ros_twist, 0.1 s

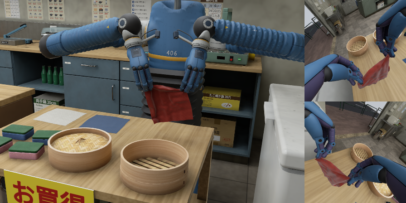R 680 59 945, -27 15 -95, 89 42 -18, 0, tips 15 36 144, 24 47 143, 6 46 143, -10 42 137. L 633 187 946, -10 -28 -95, -95 -26 18, 0, tips 14 -36 144, 23 -47 142, 6 -49 142, -10 -43 137. Camera 1719 409 1229, -91 -29 -30, -31 95 3

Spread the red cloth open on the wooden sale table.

right_twist: {linear: {x: -0.003, y: 0.001, z: 0.007}, angular: {x: 0.00, y: 0.00, z: 0.00}}
right_gripper: {position: 0.000}
right_thumb: {thumb_x: 0.000, thumb_y: 0.000, thumb_z: 0.000}
right_index: {index_x: 0.000, index_y: 0.000, index_z: 0.000}
right_middle: {middle_x: 0.000, middle_y: 0.000, middle_z: 0.000}
right_ring: {ring_x: 0.000, ring_y: 0.000, ring_z: 0.000}
left_twist: {linear: {x: -0.004, y: 0.001, z: 0.006}, angular: {x: 0.00, y: 0.00, z: 0.00}}
left_gripper: {position: 0.000}
left_thumb: {thumb_x: 0.000, thumb_y: 0.000, thumb_z: 0.000}
left_index: {index_x: 0.000, index_y: 0.000, index_z: 0.000}
left_middle: {middle_x: 0.000, middle_y: 0.000, middle_z: 0.000}
left_ring: {ring_x: 0.000, ring_y: 0.000, ring_z: 0.000}
